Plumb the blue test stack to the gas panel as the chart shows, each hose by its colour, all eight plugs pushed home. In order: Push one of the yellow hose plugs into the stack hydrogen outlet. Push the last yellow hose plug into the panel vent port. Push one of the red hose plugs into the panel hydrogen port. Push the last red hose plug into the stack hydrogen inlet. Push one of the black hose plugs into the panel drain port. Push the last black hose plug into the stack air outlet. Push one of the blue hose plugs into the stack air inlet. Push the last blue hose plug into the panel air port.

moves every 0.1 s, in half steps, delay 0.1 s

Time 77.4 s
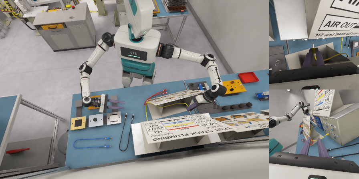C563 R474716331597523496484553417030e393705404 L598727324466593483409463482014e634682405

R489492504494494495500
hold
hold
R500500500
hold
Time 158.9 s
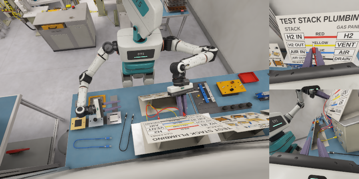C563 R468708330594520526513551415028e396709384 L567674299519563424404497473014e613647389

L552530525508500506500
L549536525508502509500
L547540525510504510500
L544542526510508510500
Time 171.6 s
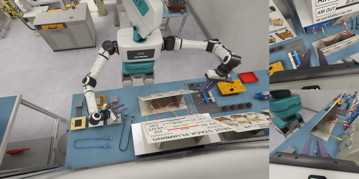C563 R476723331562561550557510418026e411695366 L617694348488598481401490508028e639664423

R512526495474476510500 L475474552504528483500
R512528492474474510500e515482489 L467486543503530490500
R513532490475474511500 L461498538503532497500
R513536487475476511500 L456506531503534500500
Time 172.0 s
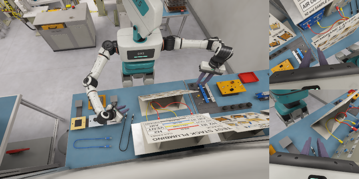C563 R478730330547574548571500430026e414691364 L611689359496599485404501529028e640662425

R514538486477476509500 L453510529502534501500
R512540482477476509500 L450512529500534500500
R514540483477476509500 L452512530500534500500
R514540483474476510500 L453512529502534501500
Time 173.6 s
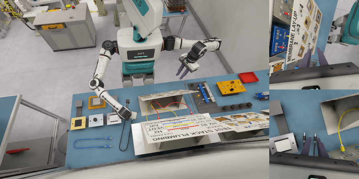C563 R487751321515596523596492472026e426692360 L580695377487599493453500588028e639661424

R504524495
R508538494502498501507
R512546492
R511540493500498500500
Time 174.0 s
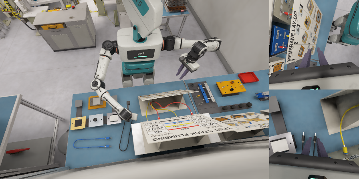C563 R488757320514596524596492473023e428694360 L580695377487599493452500588028e639661424

R505528497
R504514498
R501504498
hold
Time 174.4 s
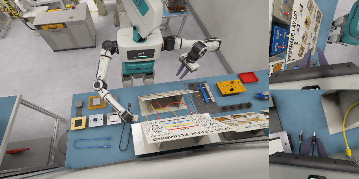C563 R489762319514596524596492473023e431696360 L580695376487599493452500588028e639661424

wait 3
R500502500
R500504500
R500506500
R500508500
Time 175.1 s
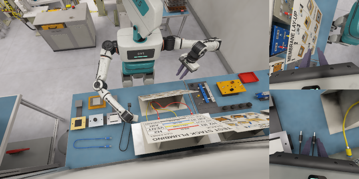C563 R489762319514596524596492473023e431696360 L580695376487599493452500588028e639661424

R500508500
R500500500
hold
hold
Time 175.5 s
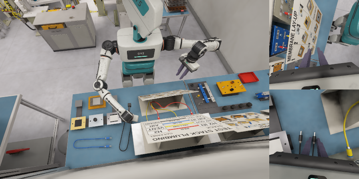C563 R489763319514596524596492474023e432697360 L580695377487599493452500588028e639661424

hold
hold
hold
R502502501
hold
hold
R502502501500500500477
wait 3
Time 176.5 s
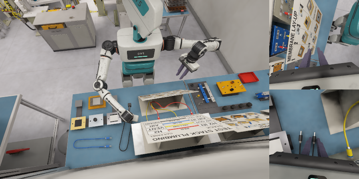C563 R489763319514596523596493473023e432697360 L580695377487599493452500588028e639661424

hold
hold
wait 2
R500494510
R498486522
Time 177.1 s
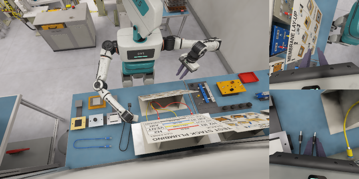C563 R489763319514596524596493473014e432697360 L580695376487599493452500588028e639661424

R494482536
R491484549
R490486556
R490488559
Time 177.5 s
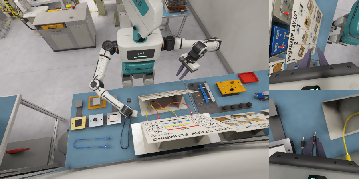C563 R488760328514596523596492473014e424697362 L580695376487599493452500588028e639661424

R490492559503496500500
R490494559503494500500
R491494558502494501500
R490494559500494500500
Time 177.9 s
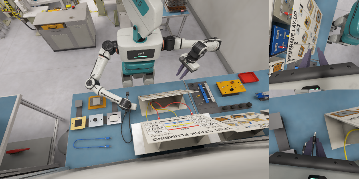C563 R485758341514596523597492476014e416699366 L580695376487599493452500588028e639661424

R489498561501492498500
R490498559501492498500e472498516
R490494559502492501500
R491492558502494501500
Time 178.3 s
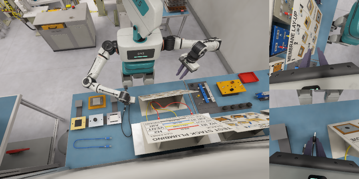C563 R483757354513596524598492481014e409700369 L580695376487599493452500588028e639661424

R493490559502496501500
R496486559503498503500
R497484557
R498484556502498504500
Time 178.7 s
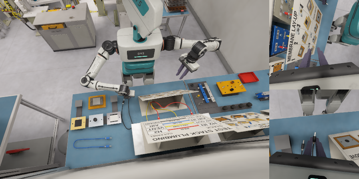C563 R481754367511596525598493484014e405700372 L580695376487599493452500588028e639661424

R499486546
R500490531
R500494516
hold
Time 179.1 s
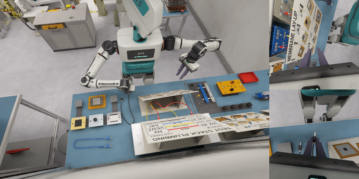C563 R481752376509596525599495485014e404699372 L580695377487599493452500588028e639661424

hold
R500500500
hold
R503498505502504501500
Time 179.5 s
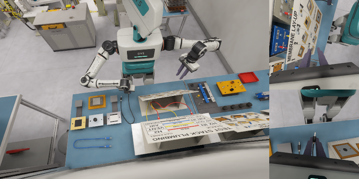C563 R481752376509596525599495485014e404699372 L580695376487599493452500588028e639661424

R511496512502506501500
R522492523502510501500
R530488533504514501500
R536486538506518502500
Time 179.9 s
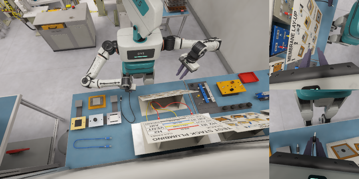C563 R484750380510596526598496479014e406700371 L580695376487599493452500588028e639661424

R538486539506518502500
R536486538506518502500
R533482532506518499500
R528474523507520498500
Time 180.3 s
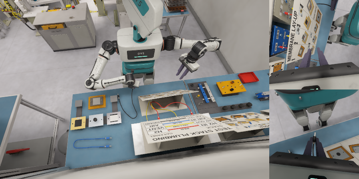C563 R492747388512595528594499465014e413702368 L580695376487599493452500588028e639661424

R521468512508522496500
R517464504509522495500
R514462499511522493500
R513462497511522493500
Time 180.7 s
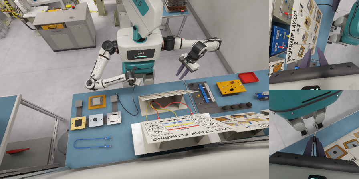C563 R497740390519593532587499450014e415701367 L580695376487599493452500588028e639661424

R513460497509522495500
R511464496508520496500
R508472496508514496500
R505484497505508497500
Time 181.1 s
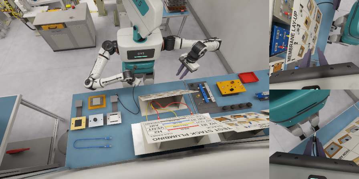C563 R500732390528590534578500437014e413699367 L580695376487599493452500588028e639661424

R503494500501504498500
hold
R500500500
hold
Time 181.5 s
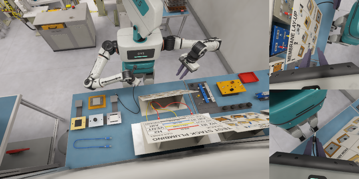C563 R500730389530589535576500435014e413698367 L580695377487599493452500588028e639661424

R500494497501502498500
R499486492504508495500
R498474483506512492500
R498462477509516489500
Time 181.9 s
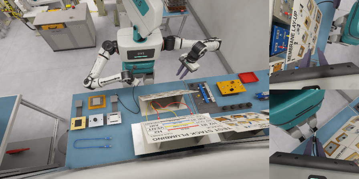C563 R500728388533588535574499432014e411698367 L580695376487599493452500588028e639661424

R498456475511520486500
R496454473511520486500
R496454471511520486500
R497454472511520486500e468488517
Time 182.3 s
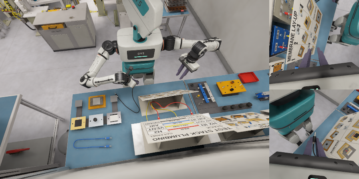C563 R499718382547581536563498422014e405697371 L580695376487599493452500588028e639661424

R496452473511522486500
R494450472511522486500
R497454472510520485500
R498458467509520486500
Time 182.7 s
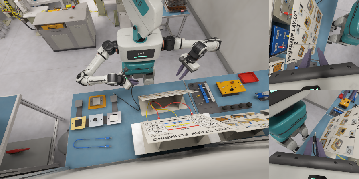C563 R498707376561572534549500413014e398695374 L580695377487599493452500588028e639661424

R500460466507522488500
R501462464506524489500
R501464462503526490500
R500466459503526490500
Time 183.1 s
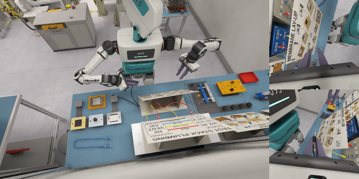C563 R498699368572564526534501406014e394693377 L580695376487599493452500588028e639661424

R502468460503526490500
R501468462502526491500
R499466460500526490500
R499466460500526490500
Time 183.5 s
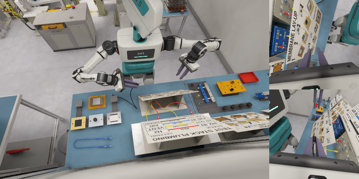C563 R499691359580558512515501401014e391692380 L580695376487599493452500588028e639661424

R499466460503526490500
R500466459503526490500
R500466459502524491500
R497466459502524491500
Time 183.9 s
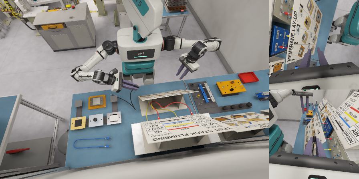C563 R499684351585552497495503400014e389690382 L580695376487599493452500588028e639661424

R498470465502524491500e489484507
R499478473501518493500
R498486483501512496500
R499492492
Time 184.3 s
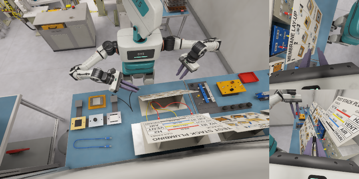C563 R499678344587547485480505402014e387688383 L580695377487599493452500588028e639662424

hold
hold
hold
R502506491500504500500
R502512481502510501500
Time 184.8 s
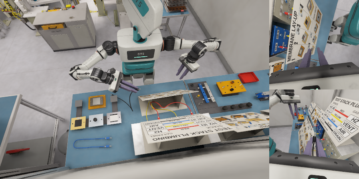C563 R498678343587547484479505402014e387687383 L580695376487599493452500588028e639662424

R500518472503518505500
R501522464503524505500
R502522460503526505500
R502524460503524505500
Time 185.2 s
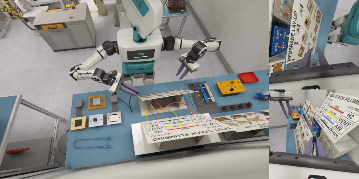C563 R499681337583550474467506406014e388687382 L580695376487599493452500588028e639662424

R499524460505524507500
R499522460505526507500
R501522462503526505500
R502524463503526505500
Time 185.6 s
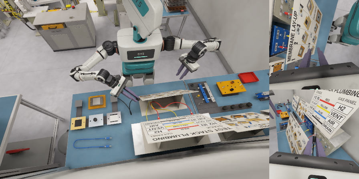C563 R500686328574554461450507414014e390686379 L580695376487599493452500588028e639662424

R502524463503524505500
R504522464503524505500
R511518468505526507500
R519512471505526507500
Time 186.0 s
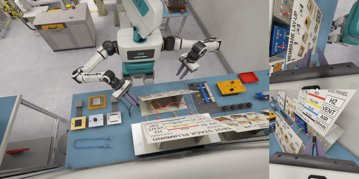C563 R501692320564558450434507425014e395686375 L580695376487599493452500588028e639662424

R526512475505524507500
R529510477505524507500
R532508480504524508500
R532506480502524507500
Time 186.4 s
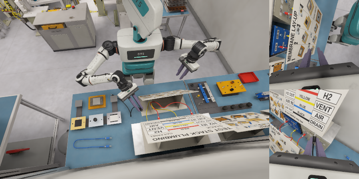C563 R506694314550564441421506439014e406684366 L580695376487599493452500588028e639662424

R532508480502526507500
R532510480503524505500
R532508480503524505500
R534506481505522507500
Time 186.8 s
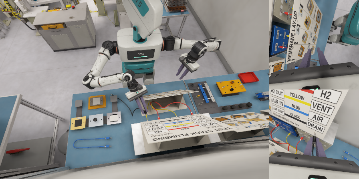C563 R514696310535567435411503455014e421680359 L580695376487599493452500588028e639662424

R538506485505518507500
R543506492503512505500
R548502498505506504500
R551500501506502502500e553482495
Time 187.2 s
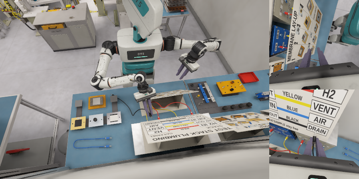C563 R522698306523571433405500468014e436677356 L580695376487599493452500588028e639662424

R543498502504500501500
R532498503503500500500
R516500503
R504500501
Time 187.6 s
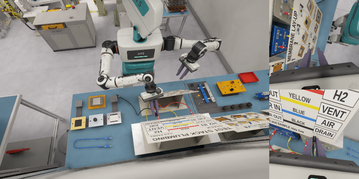C563 R532698306521574436405500469014e446674355 L580695376487599493452500588028e639661424

hold
hold
hold
hold
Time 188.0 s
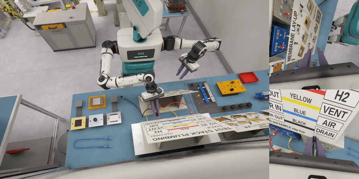C563 R532698307521574436405500469014e447674355 L580695376487599493452500588028e639661424

hold
hold
hold
hold
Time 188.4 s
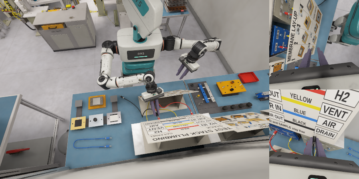C563 R532698307521574436405500469014e446674355 L580695376487599493452500588028e639661424

R510500500502500501500
R522500502504502501500
R529502506506502499500
R531506507505502497500
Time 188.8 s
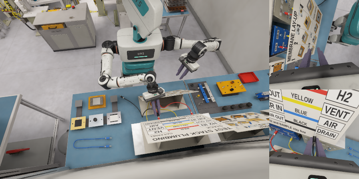C563 R534698307520575437405500470014e449673355 L580695376487599493452500588028e639661424

R516510506508502494500
R498516506509500489500
R481522505510498485500
R472528506512498482500
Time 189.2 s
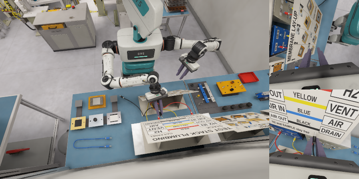C563 R538700308523577441405506471014e451675355 L580695377487599493452500588028e639661424

R469528506514498480500
R468528507512498482500
R468528507512498482500
R469526506512498482500
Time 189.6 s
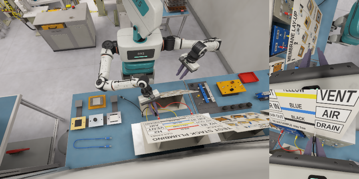C563 R531706309535578449407522471014e439684356 L580695376487599493452500588028e639661424

R472528506512496482500
R475530505514496483500
R479532503514496483500e458530520
R483534504514494483500
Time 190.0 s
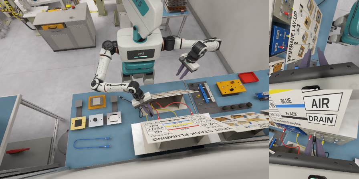C563 R524712310547577457412538471014e428693360 L580695376487599493452500588028e639661424

R485534506514494483500
R485534506513494485500
R485534503513494485500
R485534503514494483500
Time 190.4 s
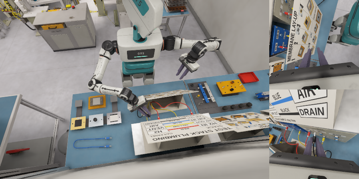C563 R521719311558575468419551472014e420700364 L580695376487599493452500588028e639661424

R487534503514494483500
R492534504513496485500
R503534503513498485500
R512534502514502486500
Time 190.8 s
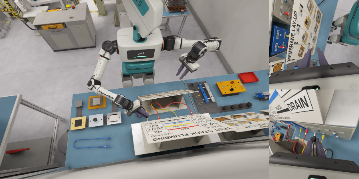C563 R518727311568570478427564475014e416706369 L580695376487599493452500588028e639661424

R522536502515504489500
R529536503513506487500
R530538501513506487500
R530536501512506489500
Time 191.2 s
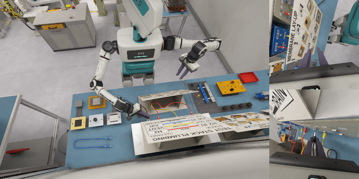C563 R522735312575565484433573484014e419712371 L580695376487599493452500588028e639661424

R532534503509504492500
R533534504507504495500
R534532502
R536530504
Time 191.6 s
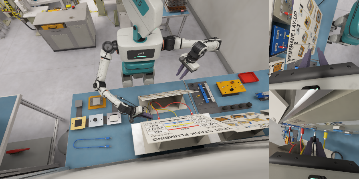C563 R528743312578561486438578492014e424717372 L580695376487599493452500588028e639661424

R527524502500500500500
R520516501
R510508500
hold
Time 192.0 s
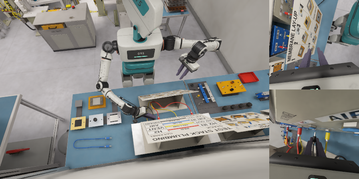C563 R535748313578561486438578493014e429720372 L580695376487599493452500588028e639661424

hold
R502504501
R504506501
R510510500
